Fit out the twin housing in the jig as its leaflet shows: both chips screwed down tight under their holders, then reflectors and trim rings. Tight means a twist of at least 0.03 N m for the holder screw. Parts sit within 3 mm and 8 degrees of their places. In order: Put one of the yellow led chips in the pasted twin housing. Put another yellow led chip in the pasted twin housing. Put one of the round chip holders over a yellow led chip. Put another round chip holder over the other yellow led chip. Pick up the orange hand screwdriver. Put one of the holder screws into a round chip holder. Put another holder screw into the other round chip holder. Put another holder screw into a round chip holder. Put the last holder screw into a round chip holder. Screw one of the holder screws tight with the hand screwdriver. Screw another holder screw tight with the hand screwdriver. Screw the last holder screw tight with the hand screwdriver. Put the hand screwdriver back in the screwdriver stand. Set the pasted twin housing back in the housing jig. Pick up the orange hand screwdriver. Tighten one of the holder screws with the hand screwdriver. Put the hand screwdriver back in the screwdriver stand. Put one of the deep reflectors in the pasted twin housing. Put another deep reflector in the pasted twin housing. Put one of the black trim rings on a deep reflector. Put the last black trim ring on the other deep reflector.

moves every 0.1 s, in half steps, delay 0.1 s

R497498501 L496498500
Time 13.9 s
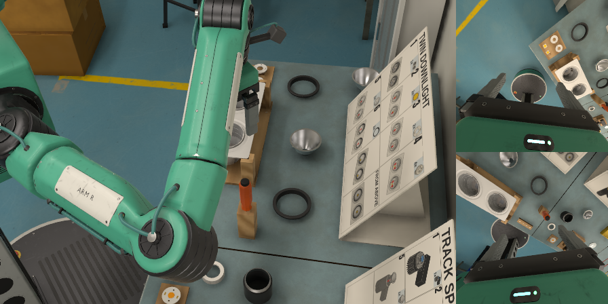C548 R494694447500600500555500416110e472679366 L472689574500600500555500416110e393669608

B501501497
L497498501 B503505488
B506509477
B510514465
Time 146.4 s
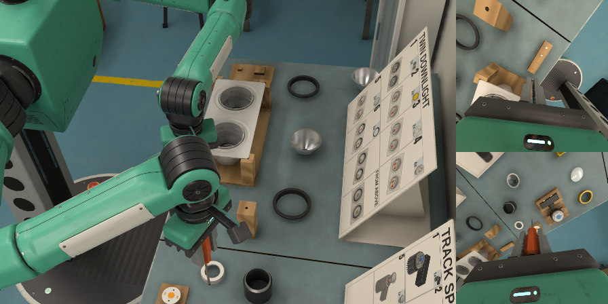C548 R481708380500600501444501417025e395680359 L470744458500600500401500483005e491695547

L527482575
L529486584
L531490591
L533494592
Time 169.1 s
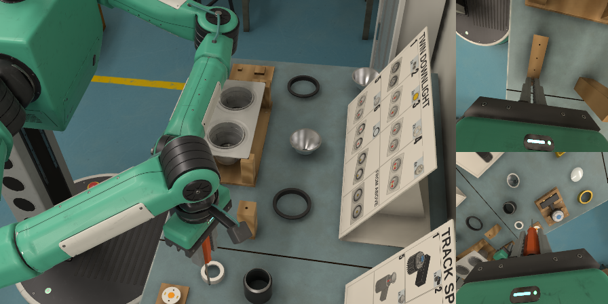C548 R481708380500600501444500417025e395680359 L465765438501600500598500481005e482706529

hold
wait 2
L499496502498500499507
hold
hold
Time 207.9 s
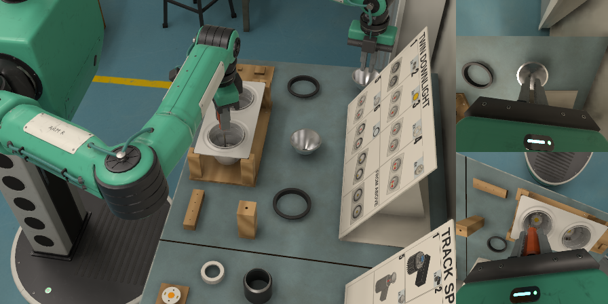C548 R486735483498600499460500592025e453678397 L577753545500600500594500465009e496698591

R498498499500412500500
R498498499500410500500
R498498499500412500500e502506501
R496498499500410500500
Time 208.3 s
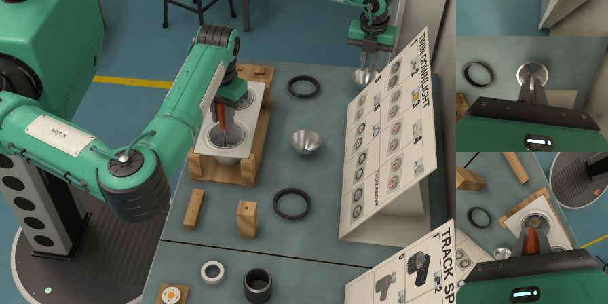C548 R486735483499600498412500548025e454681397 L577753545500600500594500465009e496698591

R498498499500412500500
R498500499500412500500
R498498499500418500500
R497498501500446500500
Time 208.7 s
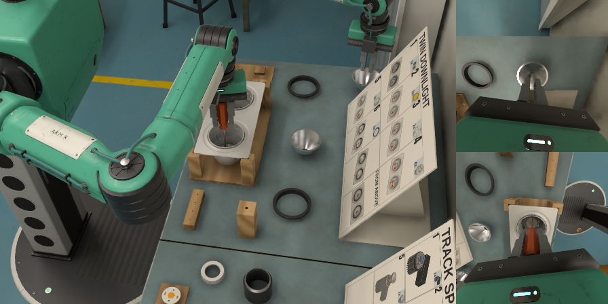C548 R486735483500600498401500486025e454682397 L577753545500600500594500465009e496698591

hold
hold
hold
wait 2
R498502499
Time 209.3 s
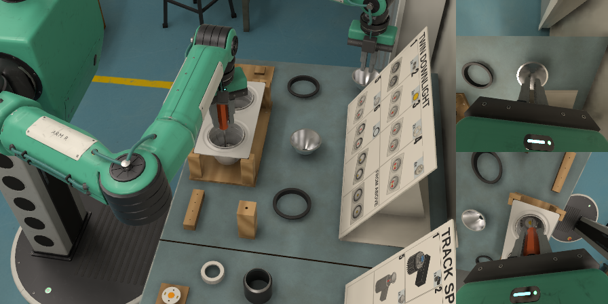C548 R486735483500600498404500470025e454683397 L577753545500600500594500465009e496698591

hold
R498504499
R497504501
R497504501
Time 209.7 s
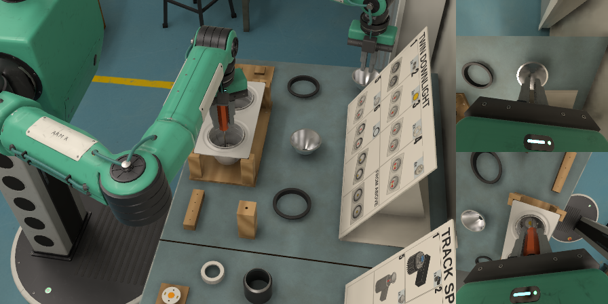C548 R486736483500600498404500470025e454683397 L577753545500600500594500465009e496698591

R498502499
R498504499
hold
hold
R498502499
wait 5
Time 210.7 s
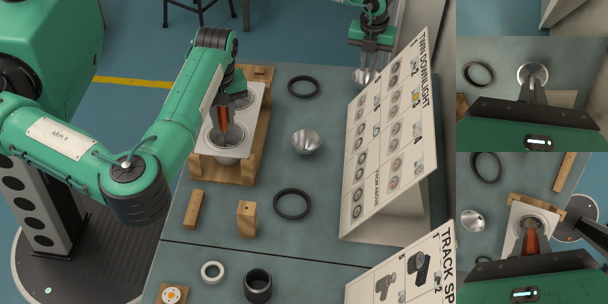C548 R486736483500600498404500470025e454683397 L577753545500600500594500465009e496698591

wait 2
R498496499
R497494501
R497492501
R497492501
hold
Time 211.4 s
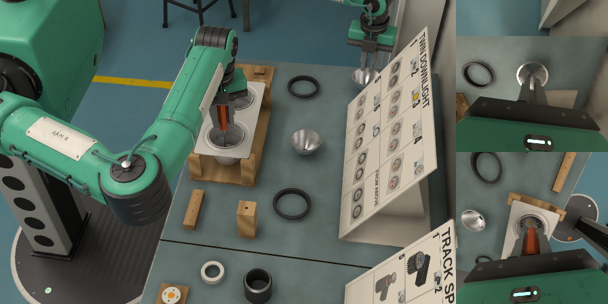C548 R486736483500600498404500470025e454683397 L577753545500600500594500465009e496698591

hold
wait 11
R497496501
hold
hold
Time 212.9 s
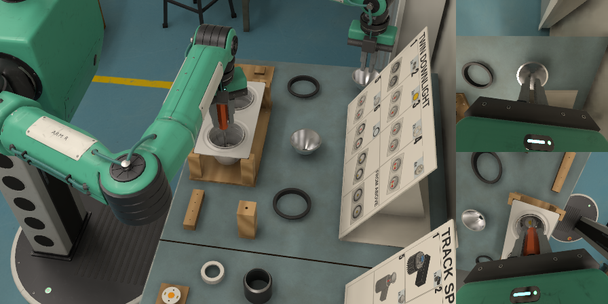C548 R486735483500600498404500470025e454683397 L577753545500600500594500465009e496698591

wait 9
R499498502
hold
hold
hold
hold
R498500499
R498502499
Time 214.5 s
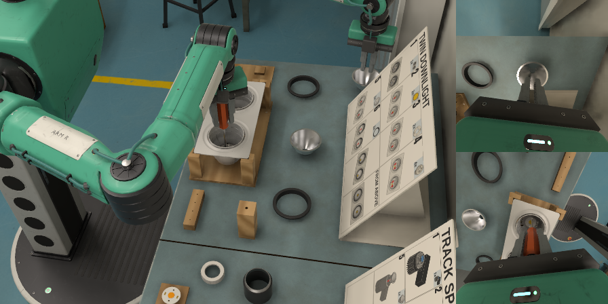C548 R486735484500600498404500470025e454683397 L577753545500600500594500465009e496698591

R498504499
R498504499
R498504499
hold
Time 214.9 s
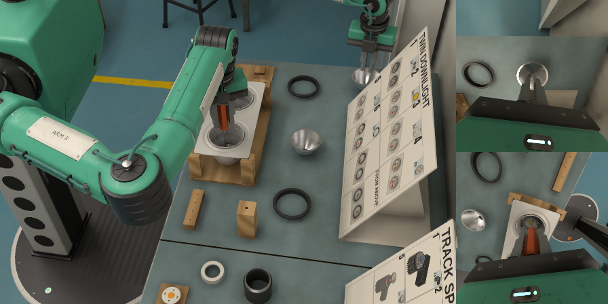C548 R486736484500600498404500470025e454683397 L577753545500600500594500465009e496698591

R497502501
R497504501
hold
hold
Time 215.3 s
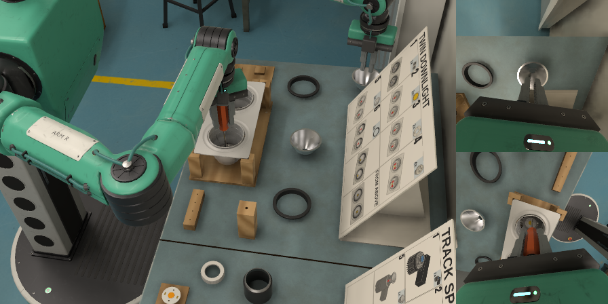C548 R486737484501600498404500471025e454684397 L577753545500600500594500465009e496698591

R499504497502500501500
hold
R499502497
R498502499
hold
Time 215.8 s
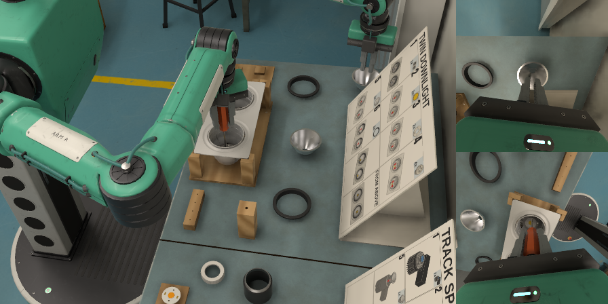C548 R486737483500600499404500471025e454684397 L577753545500600500594500465009e496698591

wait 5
R498504499
hold
hold
R498502499
hold
hold
hold
hold
R498504499
hold
hold
hold
R498506499
hold
R497506501498508499500
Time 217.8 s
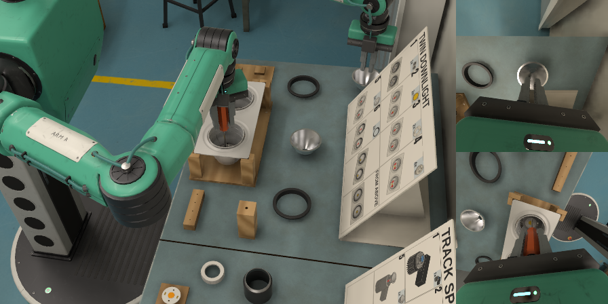C548 R486737483500600499404500471025e454684397 L577753545500600500594500465009e496698591

R497506501498522499500
R498506499500532500500
R498506499500538500500
R496506499501538498500
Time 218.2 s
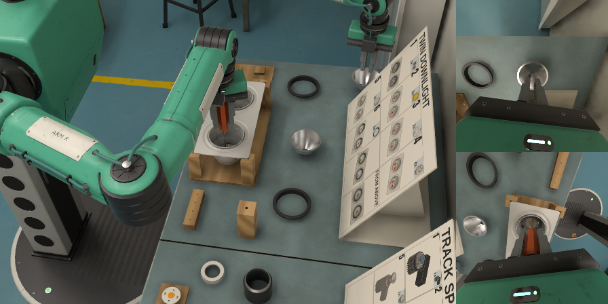C548 R486737484500600498401500484025e454684397 L577753545500600500594500465009e496698591

R496506499501538498500
R498506499500538500500
R498506499500538500500
R498506499500536500500
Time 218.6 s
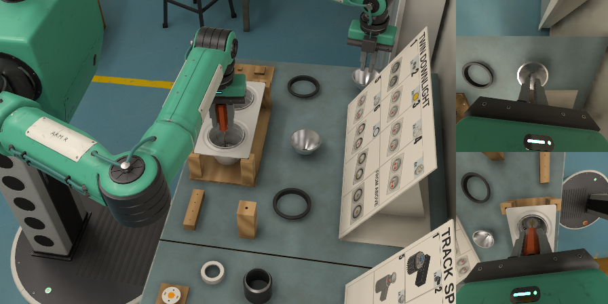C548 R486737483500600499401500511025e454684397 L577753545500600500594500465009e496698591

R498506499500538500500
R498506499500538500500
R498506499500538500500
R498506499500538500500
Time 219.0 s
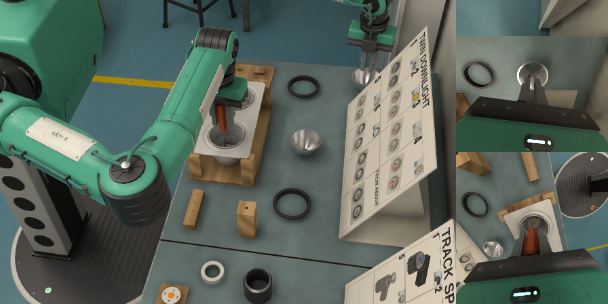C548 R486737483500600499407500538025e454684397 L577753545500600500594500465009e496698591

R498506499500538500500
R498506499500536500500
R498506499500536500500
R498506499500538500500
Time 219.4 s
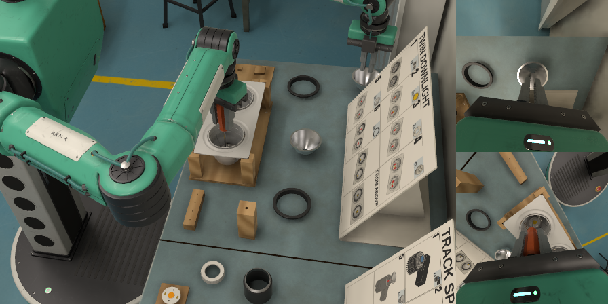C548 R486737483499600499421500561025e454683397 L577753545500600500594500465009e496698591

R498506499500538500500
R498506499500538500500
R497506501498538499500
R497506501498538499500
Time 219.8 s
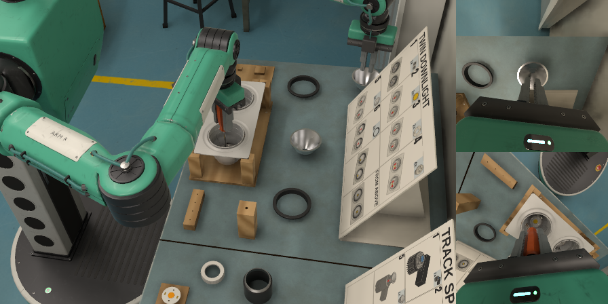C548 R486737483499600500440500580025e454683397 L577753545500600500594500465009e496698591

R498506499500538500500
R497506501500538500500
R498506499500536500500
R498506499500536500500
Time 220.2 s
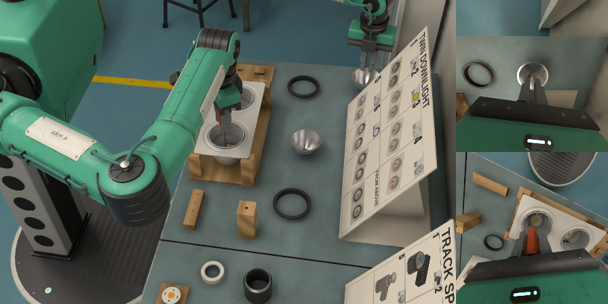C548 R486737483499600500464500593025e454683397 L577753545500600500594500465009e496698591

R496506500501538498500
R496506499501538498500
R497506501500538500500
R499508502499538502500
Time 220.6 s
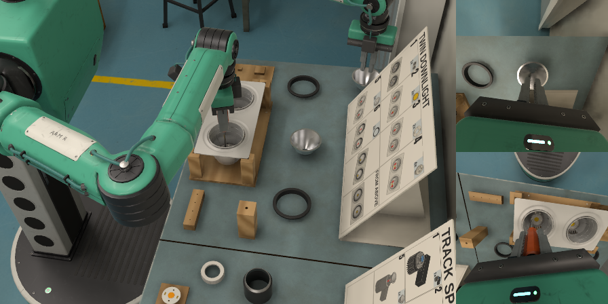C548 R485737483499600500490500600025e453683396 L577753545500600500594500465009e496698591

R497508501500536500500
R497506501500536500500
R497506501500538500500
R498506499500538500500
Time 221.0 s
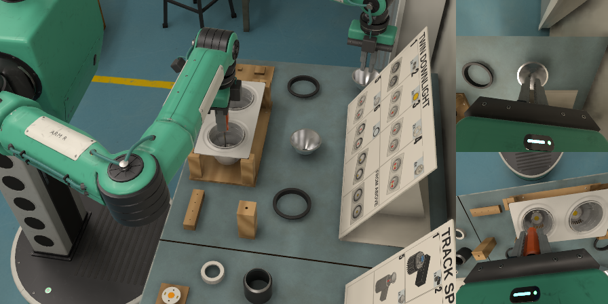C548 R485737484499600500518500598025e453683396 L577753545500600500594500465009e496698591

R498508499500538500500
R498508499500538500500
R498506499500538500500
R498506499500538500500
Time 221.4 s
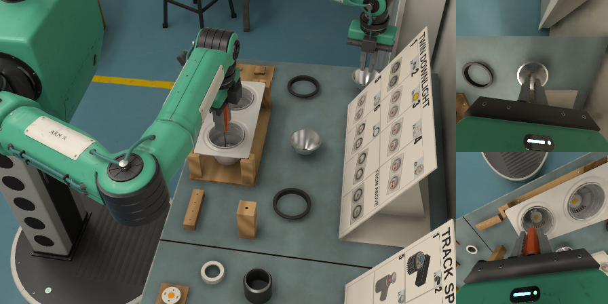C548 R485737484499600500543500590025e453682396 L577753545500600500594500465009e496698591

R498508499500536500500
R498508499500536500500
R498506499500538500500
R498506499500538500500
